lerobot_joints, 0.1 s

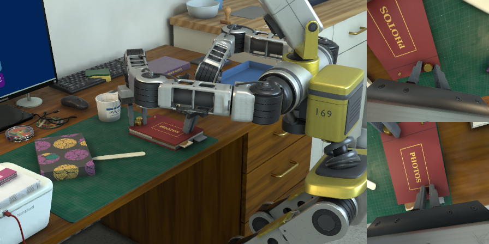R joints 94 -1 -94 104 -106 93 -66, 362 75 41, 34 -5 -94, -15 -99 0, 9. L joints 93 23 -94 74 94 -89 -169, 528 110 43, 0 0 -100, 64 76 0, 31. Torso joints 228. Base. Camera -524 1561 843, 47 -78 -41, -86 -52 -1
{"right_j1.pos": 94.1, "right_j2.pos": -1.2, "right_j3.pos": -94.2, "right_j4.pos": 104.3, "right_j5.pos": -105.6, "right_j6.pos": 93.1, "right_j7.pos": -65.8, "right_grip.pos": 8, "left_j1.pos": 93.4, "left_j2.pos": 23.1, "left_j3.pos": -93.7, "left_j4.pos": 74.1, "left_j5.pos": 93.7, "left_j6.pos": -88.6, "left_j7.pos": -169.3, "left_grip.pos": 28, "t1.pos": 228.2, "forward.pos": 0.0, "left.pos": 0.0, "turn_left.pos": 0.0}

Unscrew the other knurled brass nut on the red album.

{"right_j1.pos": 93.8, "right_j2.pos": -1.2, "right_j3.pos": -94.5, "right_j4.pos": 104.2, "right_j5.pos": -105.7, "right_j6.pos": 93.0, "right_j7.pos": -65.9, "right_grip.pos": 9, "left_j1.pos": 93.4, "left_j2.pos": 23.1, "left_j3.pos": -93.7, "left_j4.pos": 74.0, "left_j5.pos": 93.7, "left_j6.pos": -88.6, "left_j7.pos": -169.7, "left_grip.pos": 28, "t1.pos": 228.0, "forward.pos": -0.1, "left.pos": 0.0, "turn_left.pos": 0.0}
